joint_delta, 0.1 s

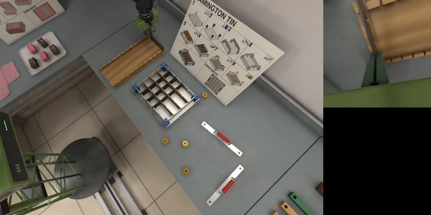R joints -14 57 83 0 39 -81, 968 225 904, 0 1 -100, -100 -8 0, 2. Torso joints 755. Base. Camera 707 -361 1556, 12 30 -95, 83 -56 -7

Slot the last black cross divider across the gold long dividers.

R500482497500521500498 B500500500
